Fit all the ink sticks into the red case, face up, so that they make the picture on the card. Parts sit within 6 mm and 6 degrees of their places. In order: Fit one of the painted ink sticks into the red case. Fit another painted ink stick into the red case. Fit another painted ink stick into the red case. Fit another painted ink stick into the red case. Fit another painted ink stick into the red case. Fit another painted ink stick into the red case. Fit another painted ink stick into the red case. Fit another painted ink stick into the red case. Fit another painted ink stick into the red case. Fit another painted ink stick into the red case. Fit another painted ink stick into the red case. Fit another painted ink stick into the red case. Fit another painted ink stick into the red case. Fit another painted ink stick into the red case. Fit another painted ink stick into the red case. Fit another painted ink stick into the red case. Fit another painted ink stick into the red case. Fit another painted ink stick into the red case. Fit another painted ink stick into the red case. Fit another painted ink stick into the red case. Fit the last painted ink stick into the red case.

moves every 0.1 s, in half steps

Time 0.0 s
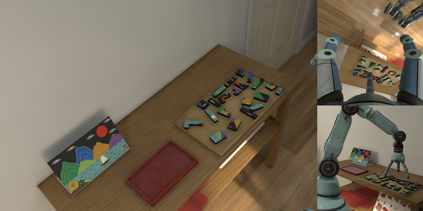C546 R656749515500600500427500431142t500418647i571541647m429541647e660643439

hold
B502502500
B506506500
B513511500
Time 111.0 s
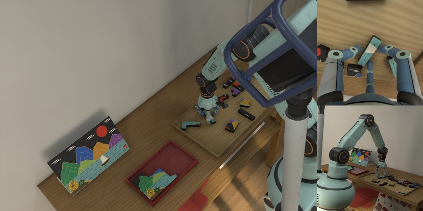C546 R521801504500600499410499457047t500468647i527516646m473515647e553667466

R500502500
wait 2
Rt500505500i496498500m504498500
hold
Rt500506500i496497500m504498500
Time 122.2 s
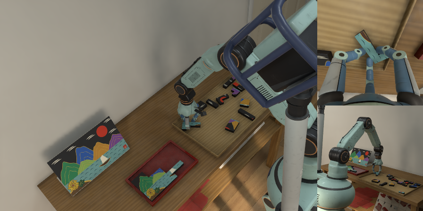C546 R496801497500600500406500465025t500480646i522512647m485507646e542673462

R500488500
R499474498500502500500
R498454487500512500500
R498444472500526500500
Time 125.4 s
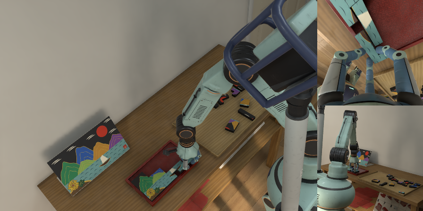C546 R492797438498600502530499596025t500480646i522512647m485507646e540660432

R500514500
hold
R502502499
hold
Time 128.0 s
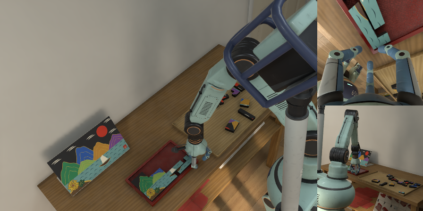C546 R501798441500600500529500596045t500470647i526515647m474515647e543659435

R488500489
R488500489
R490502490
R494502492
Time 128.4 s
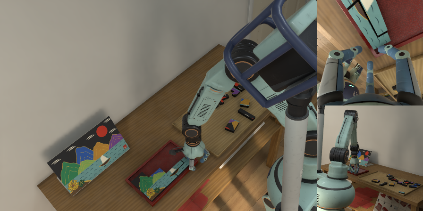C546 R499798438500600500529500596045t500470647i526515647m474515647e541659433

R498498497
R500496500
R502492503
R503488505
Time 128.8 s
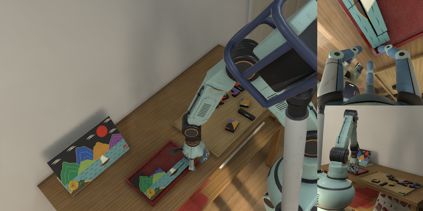C546 R499797438500600500529500596045t500470647i526515647m474515647e542659433

R503490505
R501494502
hold
hold
hold
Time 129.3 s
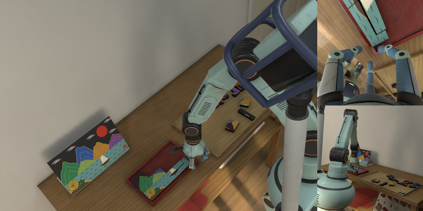C546 R499796439500600500529500596045t500470647i526515647m474515647e543658433

R504488502t500491500i507505500m492504500
R511476509
R531474534500496500500
R550480561500490500500
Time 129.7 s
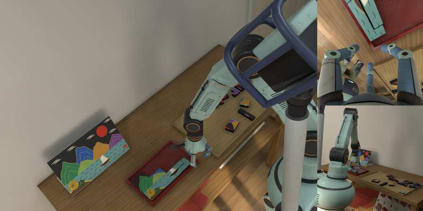C546 R502792442500600500528500596060t500462647i532519647m467519647e548655434

R567490582500478500500m499501500
R575498594500468500500
R581502602502464499500
R583502605502462499500
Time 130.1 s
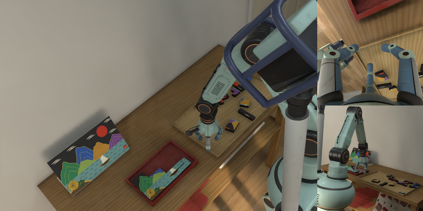C546 R518791462499600500508500600062t500461647i533520647m466519647e557652442

R585502604502460499500
R585500604502460499500
R583500605502460499500
R584502607502460499500
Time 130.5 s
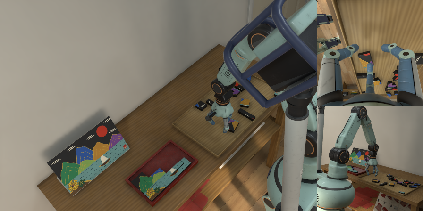C546 R536791484499600499478500598062t500461647i533520647m466519647e565652452

R586500609503462498500
R584496610503462498500
R581496602500462497500
R576498595500464497500
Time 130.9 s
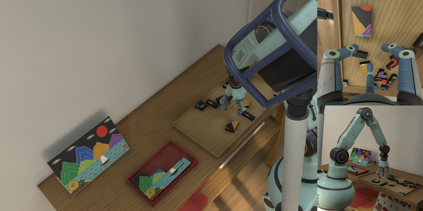C546 R554790507499600499451500587062t500461647i533520647m466519647e572655463

R570504586502470499500
R559510571502478499500
R545516557502486499500
R531522544
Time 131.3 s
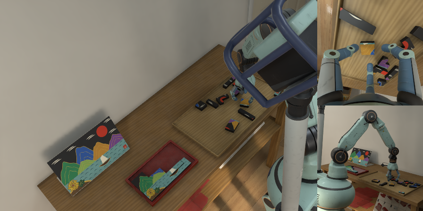C546 R567792523499600499437500577062t500461647i533520647m466519647e578660472

R518522526502498499500
R508518511
R502510503
R500502500502500499500
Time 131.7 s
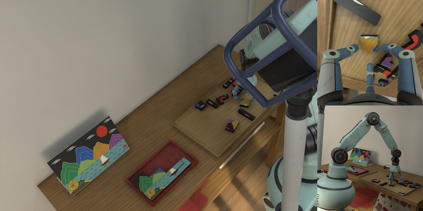C546 R570796527499600499436500577062t500461647i533520647m466519647e578663476

R500500500
hold
R500502500
R500512497
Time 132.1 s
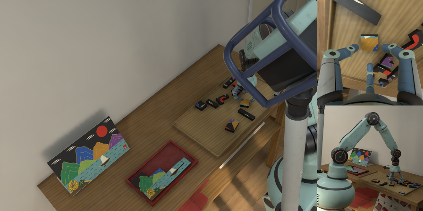C546 R570796527500600500436500577062t500461647i533520647m466519647e578663476

R500522497
R502524499
R500518500
R500512500
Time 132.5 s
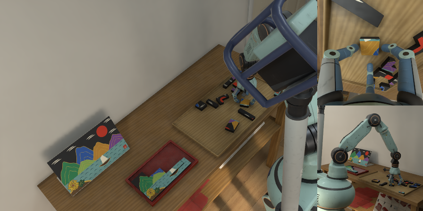C546 R570801527500600500436500577062t500461647i533520647m466519647e578666478

R500506500
R500502500
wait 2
Rt500512500i490494500m511494500
R502500499t500503499i496497499m504498499
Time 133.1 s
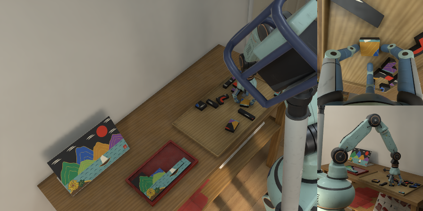C546 R570801527500600500436500577053t500466647i530518647m470517647e577666478

Rt500504499i495497499m506497499
Rt500501500i500499500m505497500
Rt500499500m504498500
Ri501500500m504498500
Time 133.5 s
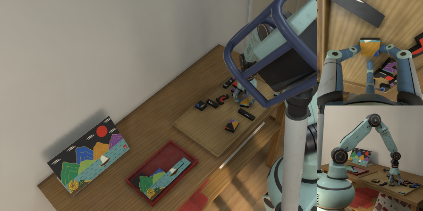C546 R570801527500600500436500577048t500466647i529517647m475515647e578666478

Rt500502499i497498499
Rt500505499i495497499m503498499
Ri495497499
hold
R499502498
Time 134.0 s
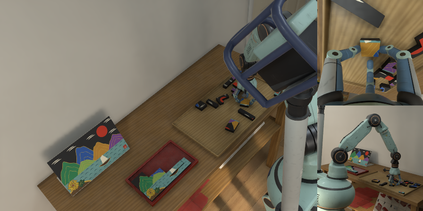C546 R570801526500600500436500577044t500468646i527517646m478513646e578666478

Ri497496499
R498500501
hold
hold
R500490500
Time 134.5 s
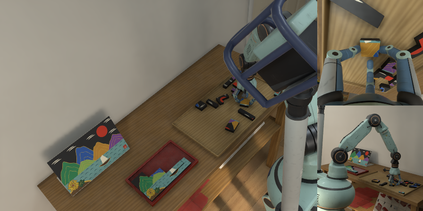C546 R570801527500600500436500577043t500467646i526517646m478513646e577666478

R498474497
R485454486500498500500
R467442474500494500500
R440456452500484500500
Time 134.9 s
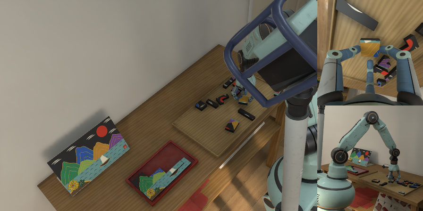C546 R567794525500600500435500576043t500467646i526517646m478513646e577660472

R417480431500474500500
R405494423500468500500
R401498421498466501500
R398498420498466501500
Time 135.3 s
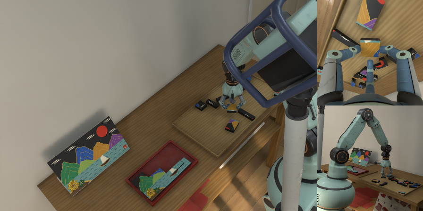C546 R547790507500600501419500559043t500467646i526517646m478513646e569656462

R398498420498464501500i498495499
R399502419498464501500
R399504419498464501500
R401502421498464501500
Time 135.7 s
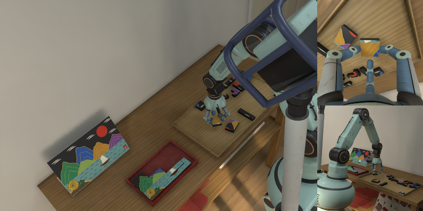C546 R525790490500600501406500535044t500467646i527516646m478513646e560656454

R405498423498466501500
R403496421498464501500
R399498419498464501500
R401502421498464501500
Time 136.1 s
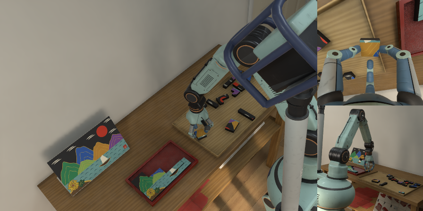C546 R504789472501600501400500509044t500467646i527516646m478512646e550658446

R401502421498464501500
R403502424498466501500
R408502428498470501500
R418502435498476501500
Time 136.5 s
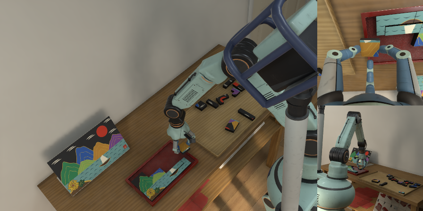C546 R483790455501600500401501483044t500467646i527516646m478512646e539663439

R429504444498482501500
R446512457
R460518467500496503500
R473516479
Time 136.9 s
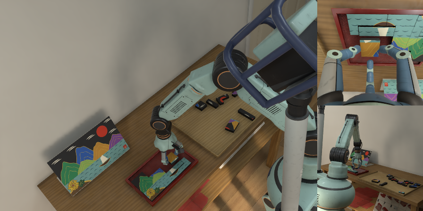C546 R470792445500600500403500475044t500467646i527516646m478512646e532669434

R486512490
R495508496
hold
hold
hold
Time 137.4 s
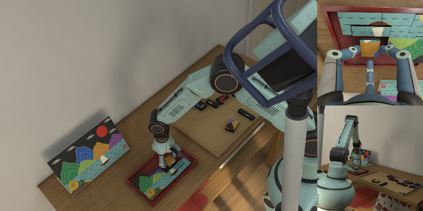C546 R468794443500600500403500474044t500467646i527516646m478512646e530670434

R500504500499502498500
R498508501496504498500
R497510502
R498512501
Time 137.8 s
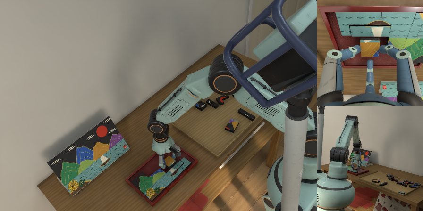C546 R468795444501600498403500476044t500467646i527516646m478512646e529672435

R500514500
R503514500
R501512502
R502512499
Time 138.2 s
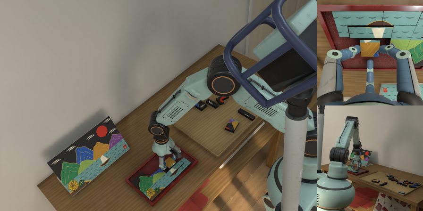C546 R468798444501600498403500476044t500467646i527516646m478512646e528673435

R503508498
R504502495
R505500494
R507500495
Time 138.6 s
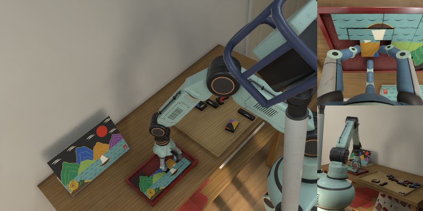C546 R469799443500600498403500476044t500467646i527516646m478512646e528673435

hold
R502500499499498498500
hold
R502500499500500500500
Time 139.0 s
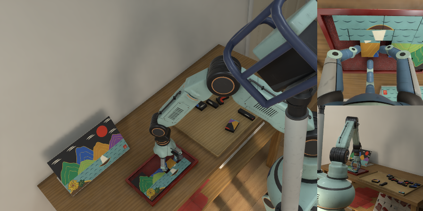C546 R469799443501600498403500475043t500468646i527516646m478512646e528673435

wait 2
Rt500502500i499497500
Rt500499500i500499500
Rt500498500i502501500m498501500
Rt500495500i504502500m496502500
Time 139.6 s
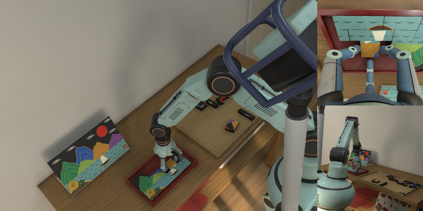C546 R469799442501600498403500476046t500466646i528518647m478513646e528673435

R503496500500502510500t500494500i506502500m491505501
R503490500498502521500t500496500m491505501
R506488501497500527500t500499500
R506488501496500525500t500501500i501500500
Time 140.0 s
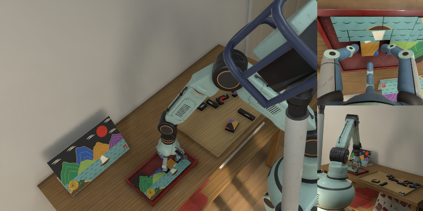C546 R470797442486599496404485476059t500462646i533519647m469518646e532669435

R501492504496500515500m498501500
R497498507499500506500
R491500501
R487500492
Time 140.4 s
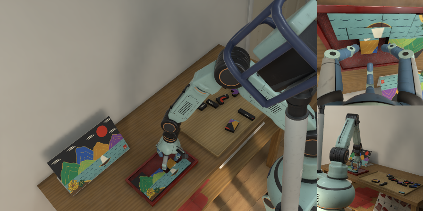C546 R469797443481598495405481477059t500462646i533519647m468518647e534667436

R485498486
R484500484
R487502485
R488502486
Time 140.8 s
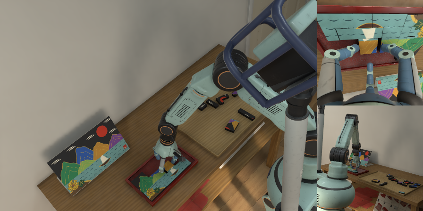C546 R466797440481598495405481477059t500462646i533519647m468518647e532668435

R490500490
R494500495
R499496498
R501492502
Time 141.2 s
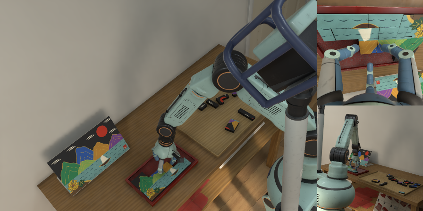C546 R465796439481598495405481477059t500462646i533519647m468518647e532668434

R502490503
R502488503
hold
hold
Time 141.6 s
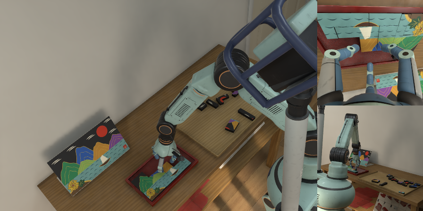C546 R465794439481598495405481477059t500462646i533519647m468518647e533667434

hold
R505490504t500505500i495497500m504498500
R514482512
R535482536t500505500m504498500
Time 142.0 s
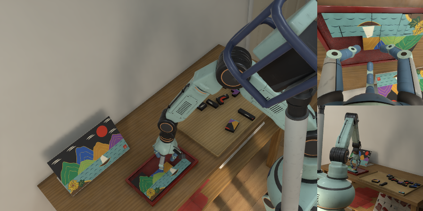C546 R466792440481598495405480477053t500466646i530517647m470517646e535665434

R555488561499502498500i497498499m503498499
R572494582498506497500t500503499i495497499m505497499
R581498595499510496500i497498499m502499499
R585500597501512494500t500503499i496498499m503498499
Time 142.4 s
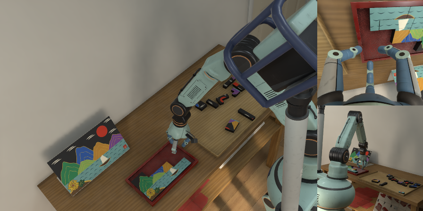C546 R483791460483598495403482482044t500470646i525515646m474515646e543661442

R588500597500514493500t500499501i502501501m499501501
R590500598500514493500
R592500597500514493500m498501501
R590500598500516493500
